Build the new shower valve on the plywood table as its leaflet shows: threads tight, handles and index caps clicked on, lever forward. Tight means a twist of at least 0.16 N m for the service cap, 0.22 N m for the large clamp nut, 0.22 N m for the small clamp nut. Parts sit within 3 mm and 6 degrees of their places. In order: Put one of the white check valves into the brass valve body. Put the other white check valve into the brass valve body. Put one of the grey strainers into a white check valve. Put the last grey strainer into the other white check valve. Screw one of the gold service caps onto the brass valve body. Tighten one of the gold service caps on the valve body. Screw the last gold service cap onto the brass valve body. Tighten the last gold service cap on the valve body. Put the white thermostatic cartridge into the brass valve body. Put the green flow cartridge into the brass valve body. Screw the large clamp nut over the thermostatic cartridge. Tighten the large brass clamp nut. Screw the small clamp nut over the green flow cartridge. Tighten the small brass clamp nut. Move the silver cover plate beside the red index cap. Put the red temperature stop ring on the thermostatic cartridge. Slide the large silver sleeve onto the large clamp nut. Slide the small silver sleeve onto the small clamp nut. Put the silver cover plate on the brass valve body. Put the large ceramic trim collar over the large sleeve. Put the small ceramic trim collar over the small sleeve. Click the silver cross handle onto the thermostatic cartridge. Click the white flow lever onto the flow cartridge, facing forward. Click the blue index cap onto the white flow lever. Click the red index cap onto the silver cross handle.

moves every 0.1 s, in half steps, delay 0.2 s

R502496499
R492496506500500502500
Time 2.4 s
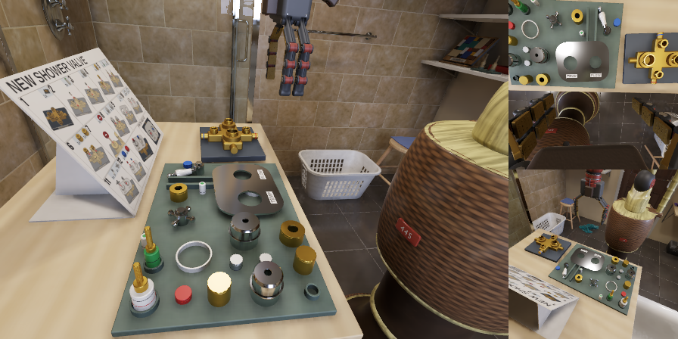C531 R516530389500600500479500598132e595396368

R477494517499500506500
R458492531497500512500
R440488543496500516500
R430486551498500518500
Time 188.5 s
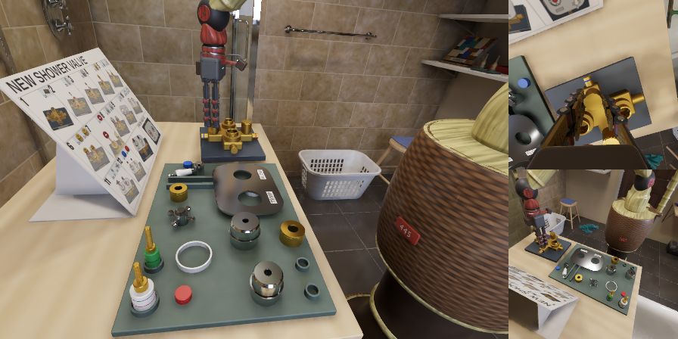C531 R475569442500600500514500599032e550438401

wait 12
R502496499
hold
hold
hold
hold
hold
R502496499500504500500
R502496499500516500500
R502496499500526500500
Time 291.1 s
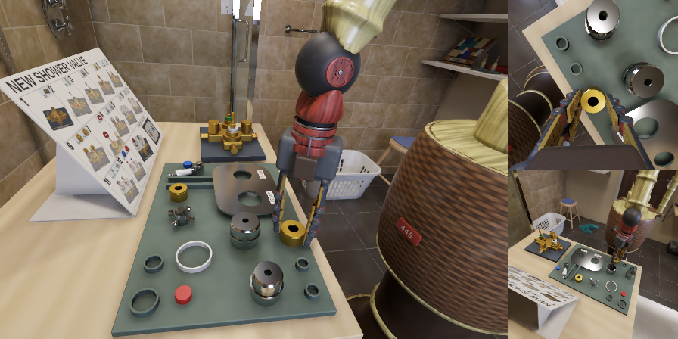C531 R525579339500600499405500530044e572415348

R501412506
R494420515500498498500
R487440536500488498500
R478460556500478500500
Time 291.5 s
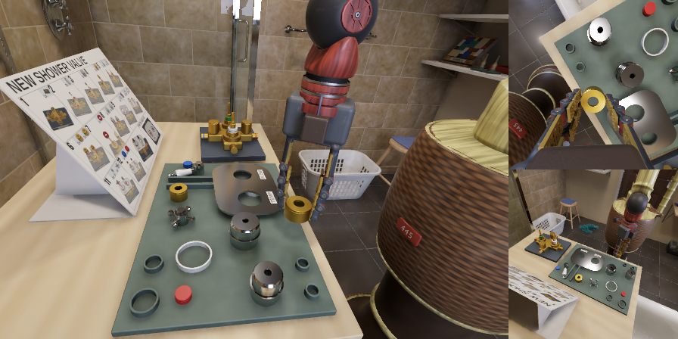C531 R525562340499600499405499530044e584405351

R472476572500470500500
R472484582500468500500
R471486586502468500500
R471486586502468500500
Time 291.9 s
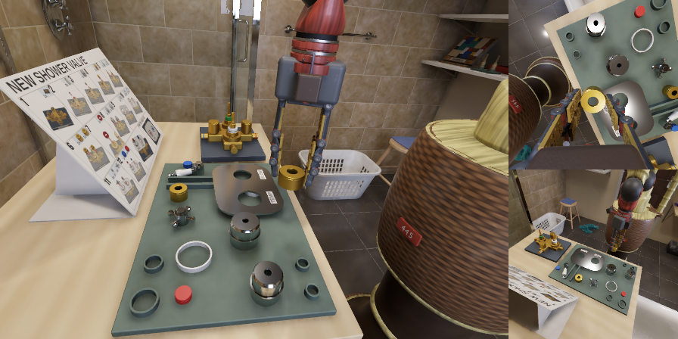C531 R520555352500600499401500513044e585404357

R472486584502468500500
R472486584502468500500
R472486584502468500500
R470486583501468502500
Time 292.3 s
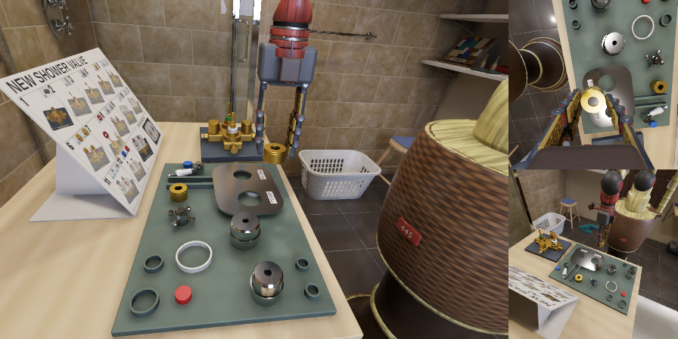C531 R513552370500600498401500489044e581405365

R470486583503468503500
R472486582504468501500
R472488582502468500500
R472488582502468500500
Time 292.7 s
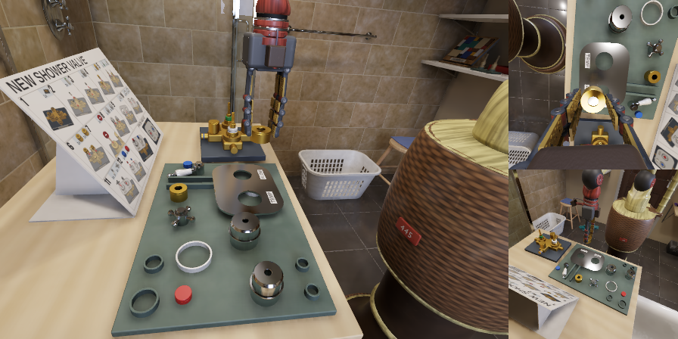C531 R506550388500600499406500465044e578407372

R472486580502468500500
R472486580502468500500
R470488581501470502500
R470492581501474502500
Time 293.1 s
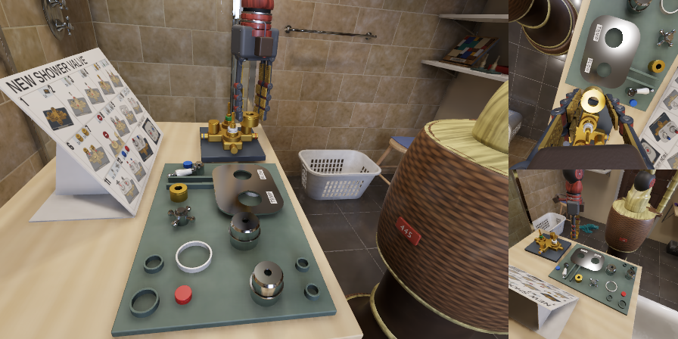C531 R500548406500600499417500444044e573410380

R471500579502484500500
R471506575502494500500
R479510561
R483504545
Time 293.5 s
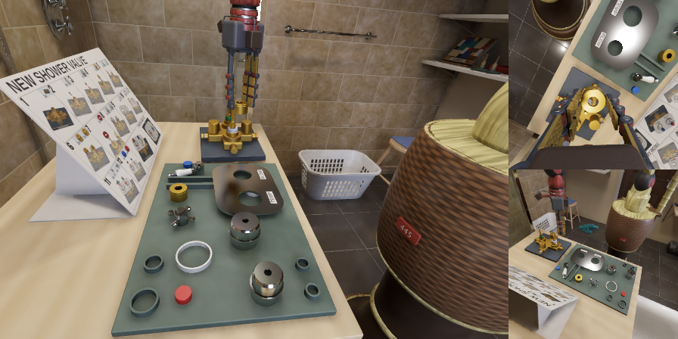C531 R494547422500600499427500432044e569414387

R495500521
R501496504
hold
hold
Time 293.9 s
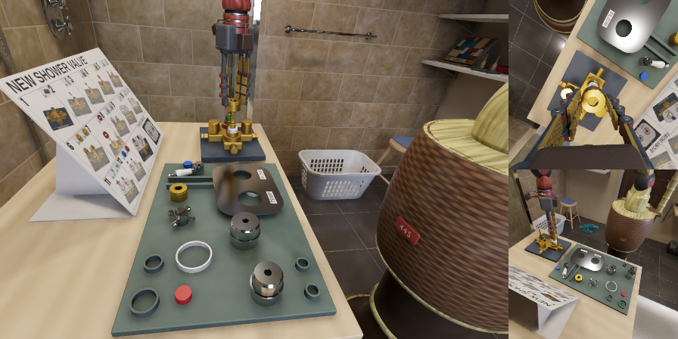C531 R490550432500600499427500431044e565419392

hold
hold
hold
hold
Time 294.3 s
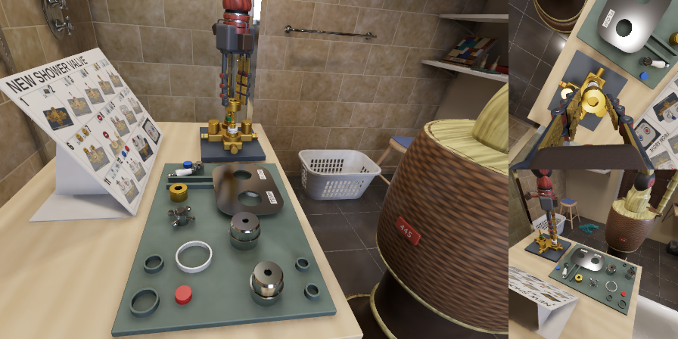C531 R490550432500600500427500432044e565419392

hold
hold
R503494497
R503494495
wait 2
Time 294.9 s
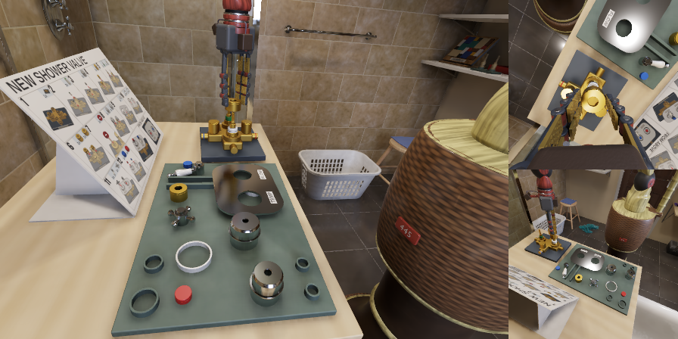C531 R490549432500600500427500432044e565418392

hold
R502502499
R502508499
R504516499
R502522500
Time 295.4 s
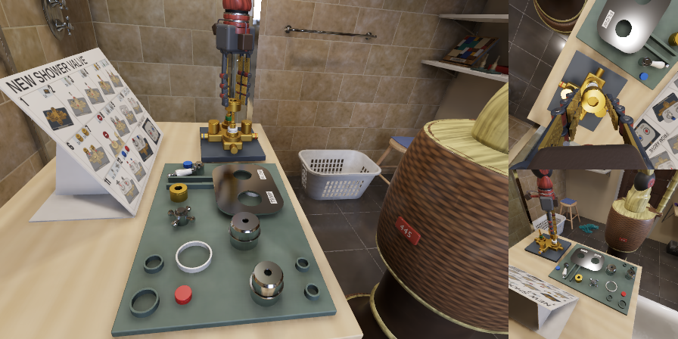C531 R490550432500600500427500432044e565419392

R502526500
R502526499
R504524499
R502524499
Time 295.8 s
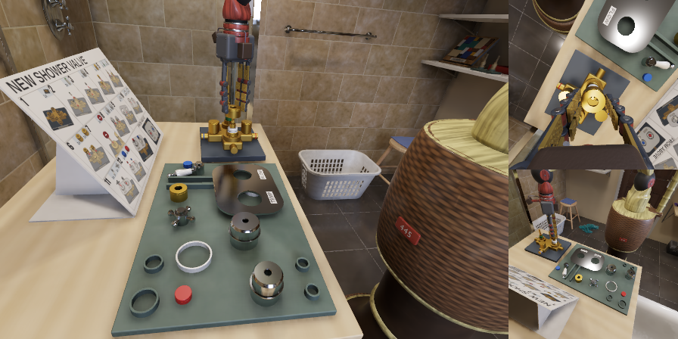C531 R490556432500600500427500432044e563422394

R502524499
R505524497
R504518499
R502512499
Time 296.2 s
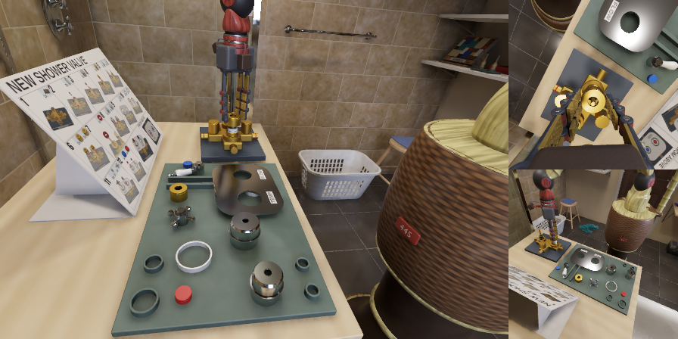C531 R490562432500600500427500432044e561424395

hold
hold
hold
hold
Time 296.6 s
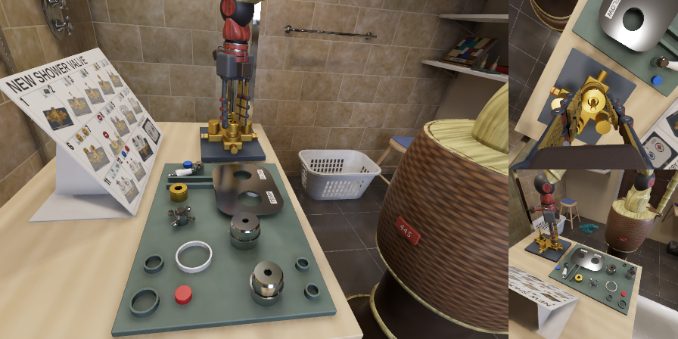C531 R490565432500600500427500432044e560426395

R502496499
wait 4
R502496500
hold
R502498499
R502500499
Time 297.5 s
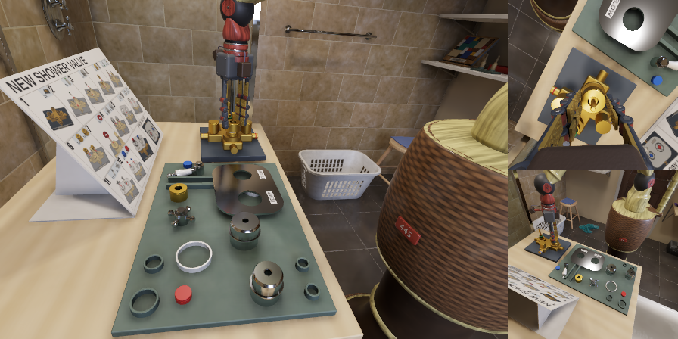C531 R490565432500600500427500432044e560426395

R502500499
R502500499
R502500499
R503500497
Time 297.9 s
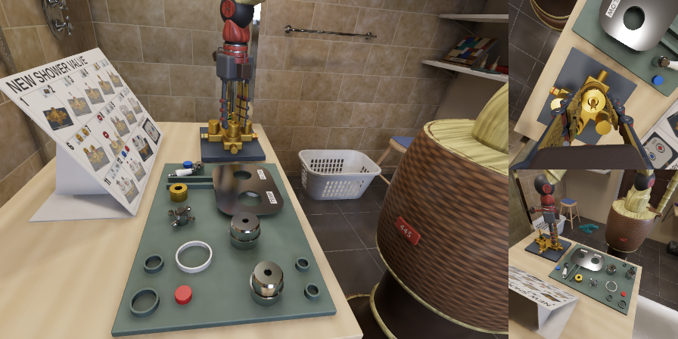C531 R490566432500600500427500432044e559427396

R502500499
R502500499
R502502499
hold
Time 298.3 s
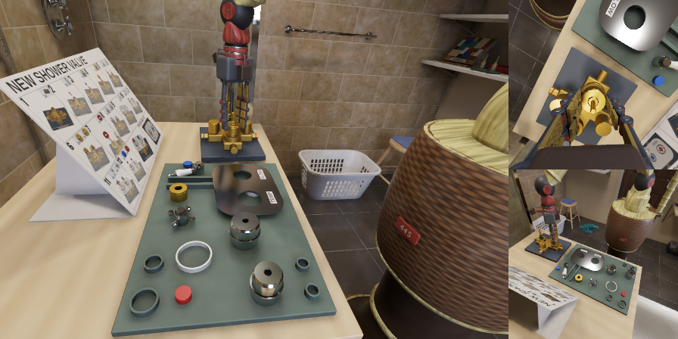C531 R490567432500600500427500432044e559427396

R502502499
hold
R502496499
hold
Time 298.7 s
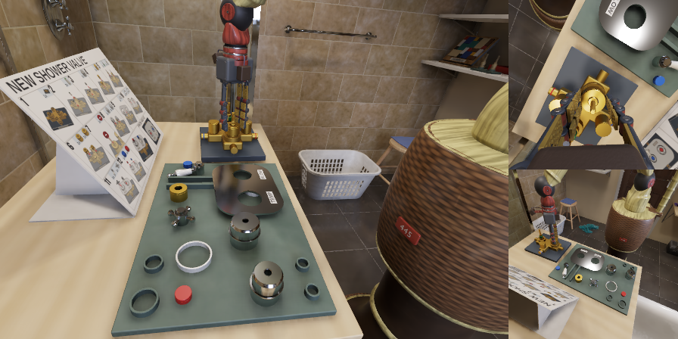C531 R490568432500600500427500432044e559428396

hold
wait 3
R502496499500502500500
R502498499500514500500
R502498499500532500500
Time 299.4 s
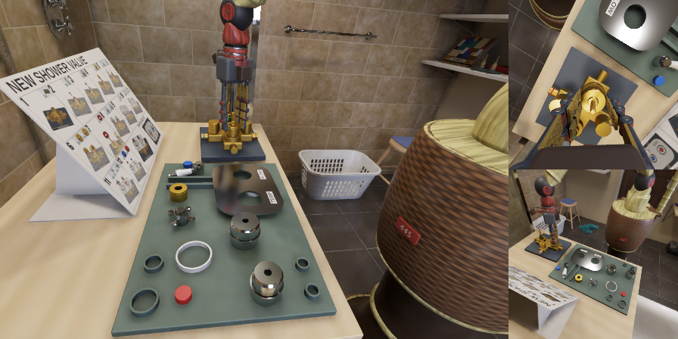C531 R490568432500600500427500432044e559428396

R502498499500552500500
R504500499500566500500
R504500499500574500500
R504500499500574500500
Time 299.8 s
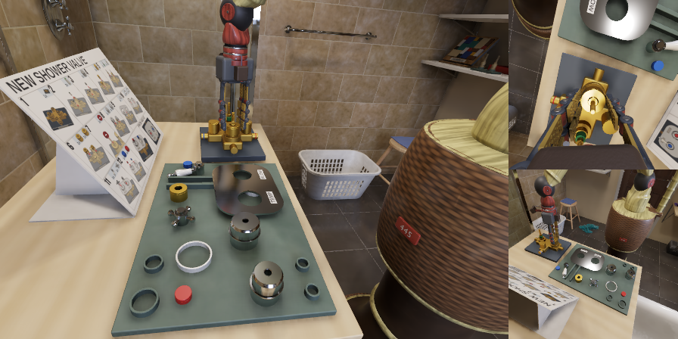C531 R490568432500600500410500455044e559428396

R504500499500574500500
R504500499500574500500
R504500499500576500500
R505500497500576500500
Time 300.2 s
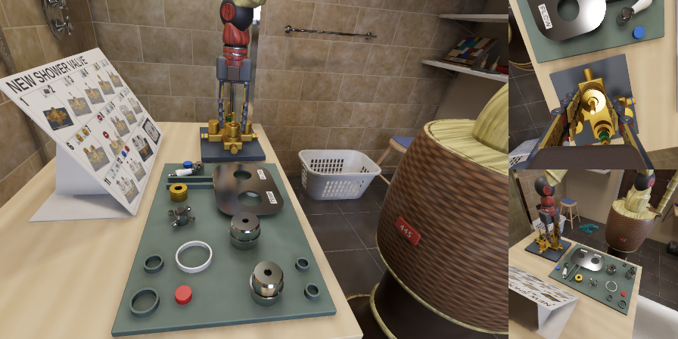C531 R490568432500600500401500516044e559428396

R505500497500574500500
R505498497500574500500
R505500497500574500500
R505500497500574500500
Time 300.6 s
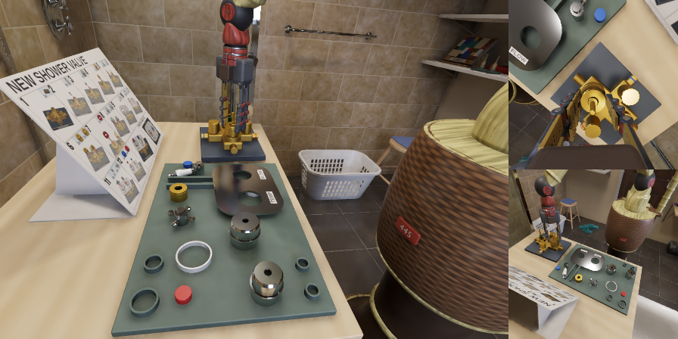C531 R490568432500600500425500566044e559428396

R505500497500574500500
R505500497500574500500
R505500497500574500500
R505500497500574500500
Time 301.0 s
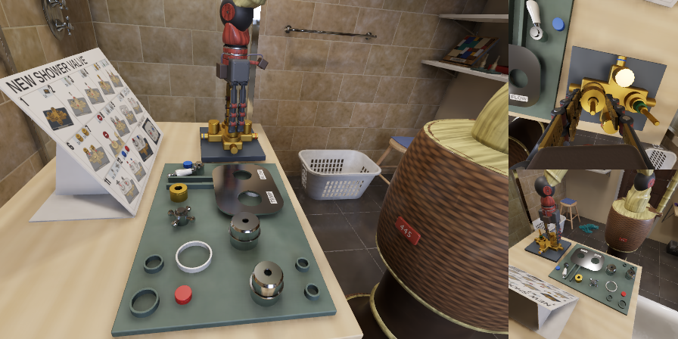C531 R490568432500600500471500596044e559428396

R505500497500574500500
R505500497500576500500
R505500497500576500500
R505500497498574500500
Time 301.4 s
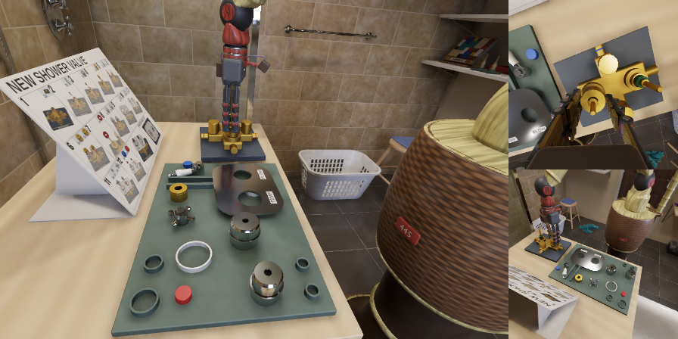C531 R490568432500600500520500598044e559428396

R505500497498574500500
R505500497500574500500
R505500497500574500500
R505500495500574500500
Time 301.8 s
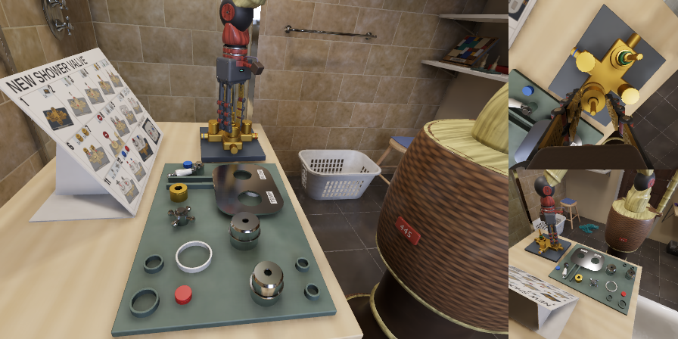C531 R490568432500600500574500568044e559428396

R505500497500574500500
R505500497498574500500
R503500497498576500500
R503500497500576500500
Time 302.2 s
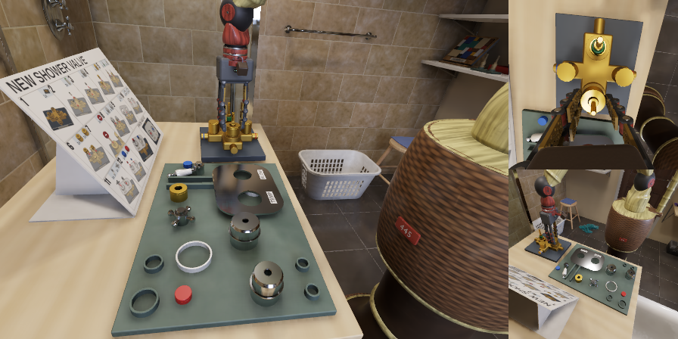C531 R490568432500600500597500525044e559428396

R503500497500574500500
R503500497500574500500
R503500497500574500500
R503500497500574500500
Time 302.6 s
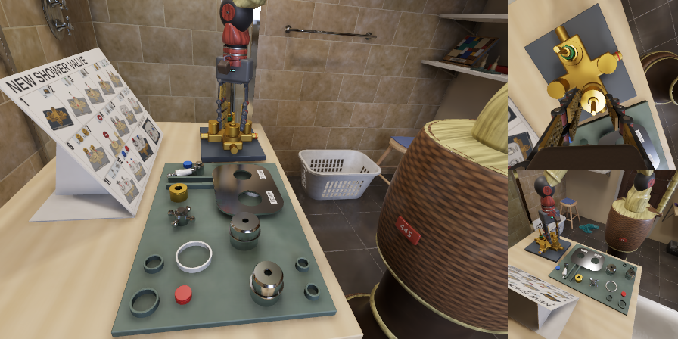C531 R490568432500600500593500463044e559428396

R503500497500574500500
R503498497500574500500
R503498497500574500500
R503500497500574500500
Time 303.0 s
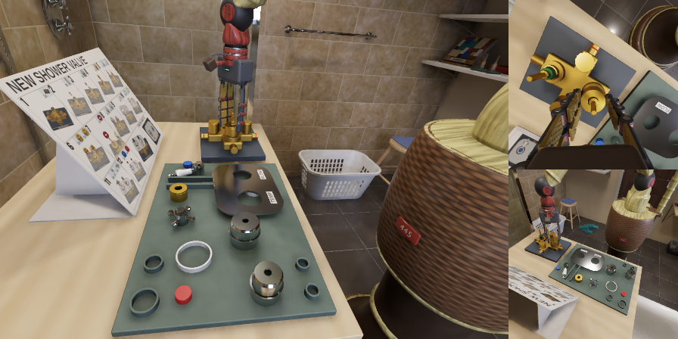C531 R490568432500600500565500424044e559428396

R503500497500574500500
R503500497500572500500
R503498497500560500500
R503498497500542500500
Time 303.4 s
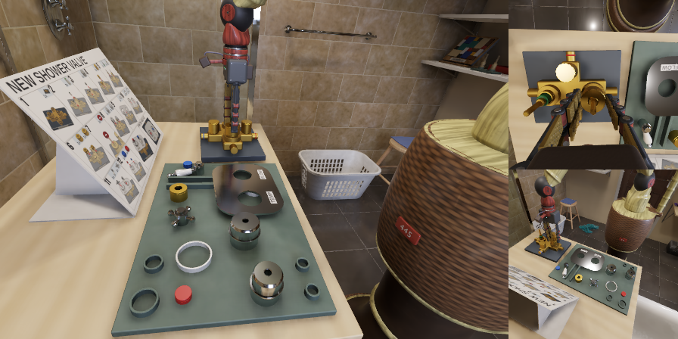C531 R490568432500600500509500400044e559428396

R503498497500522500500
hold
hold
R502498499500500500490
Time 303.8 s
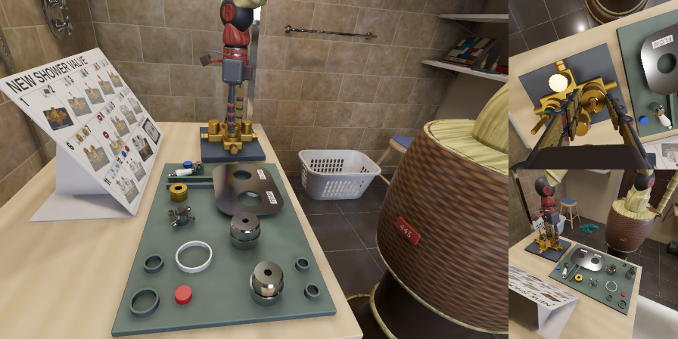C531 R490568432500600500488500401044e559428396

hold
hold
hold
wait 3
R503498497
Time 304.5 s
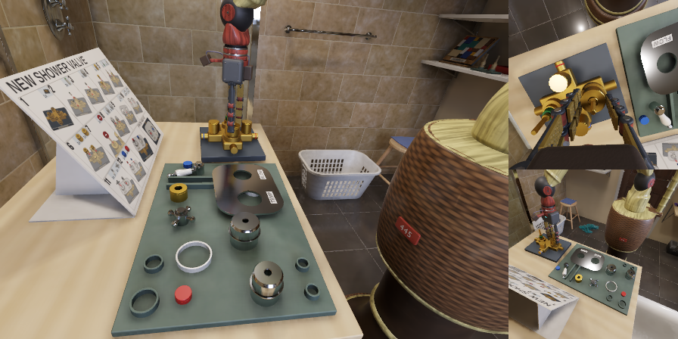C531 R490568432500600500488500401044e559428396

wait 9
R502496499500500500523
hold
hold
hold
hold
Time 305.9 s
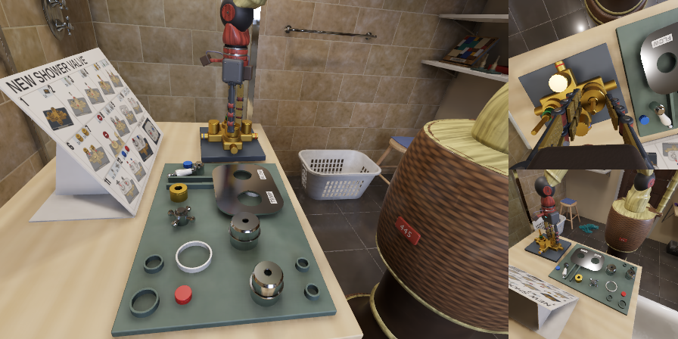C531 R490568432500600500488500401047e559428396

hold
hold
hold
hold
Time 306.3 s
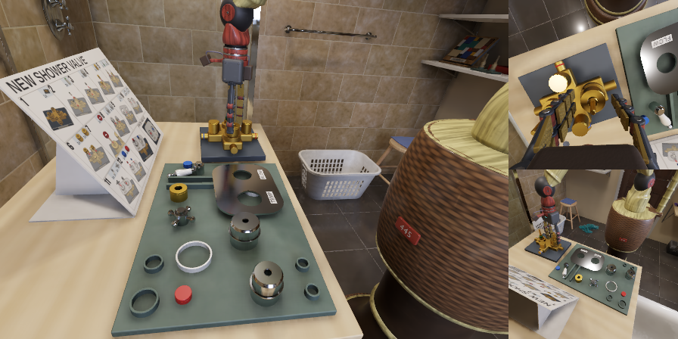C531 R490568432500600500488500401067e559428396

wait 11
R502496499500486500500
R502496499500462500500
R502496499500444500500
R502496499500438502500
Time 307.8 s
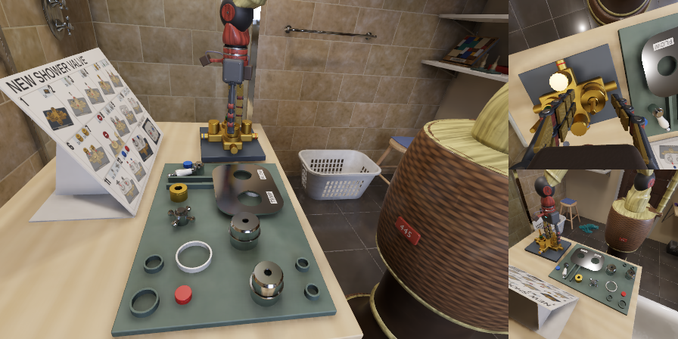C531 R490568432500600500496500400067e559428396

R502496499500438502500
R502496499500438500500
R502496499500438500500
R502496499500440500500
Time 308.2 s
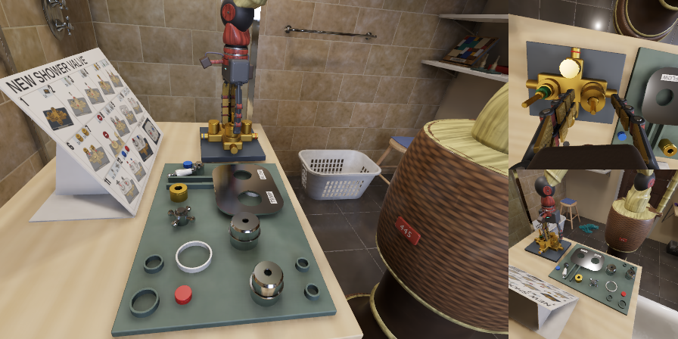C531 R490568432500600500546500411067e559428396

R504496499500440500500
R502496499500438500500
R502496500500438500500
R502496500500438500500
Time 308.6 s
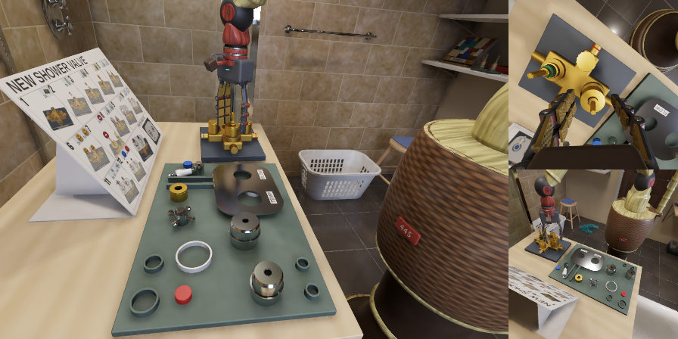C531 R490568432500600499581500441067e559428396

R502496499500438502500
R502496499500440502500
R502496499500440500500
R502496499500438500500
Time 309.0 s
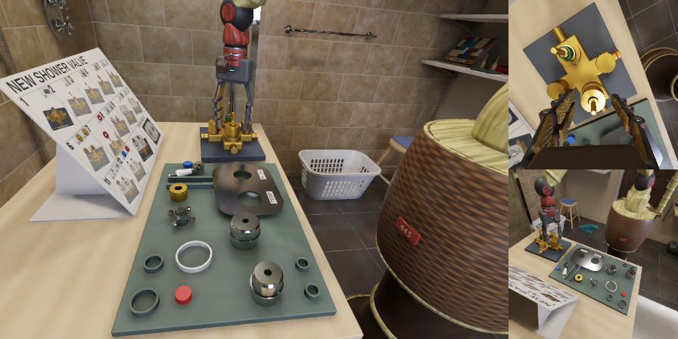C531 R490568432500600499599500484067e559428396

R502498499502438500500
R502496499502438500500
R503496497500438500500
R502496499500440500500
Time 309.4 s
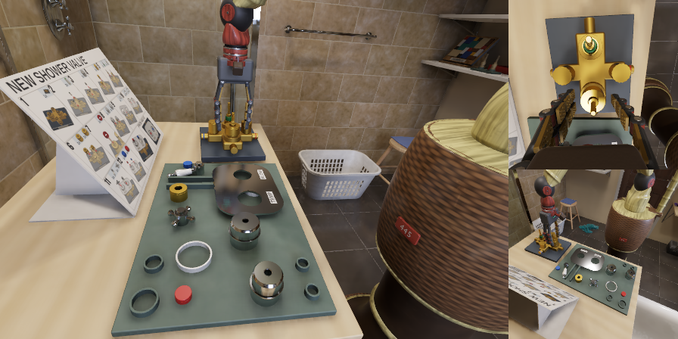C531 R490568432500600500597500524067e559428396

R502496499500440500500
R502496499500438500500
R502496499500438500500
R502496499500440500500
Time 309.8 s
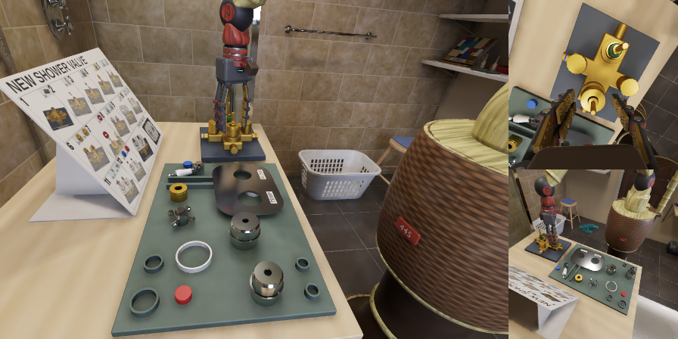C531 R490568432500600500572500570067e559428396

R502496499500440500500
R502496499500438502500
R502496499500438502500
R502496500500452500500
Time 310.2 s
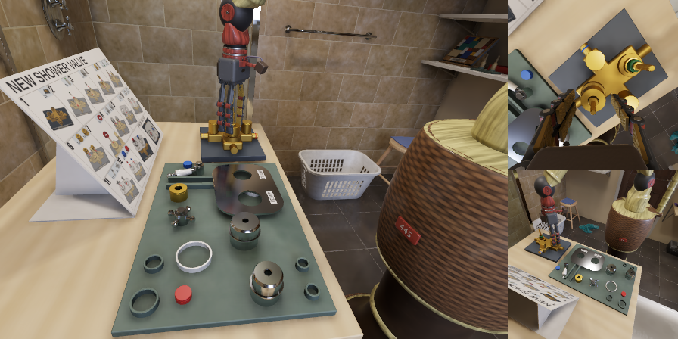C531 R490568432500600500533500594067e559428396

hold
R502498499500496500500
hold
R502496499
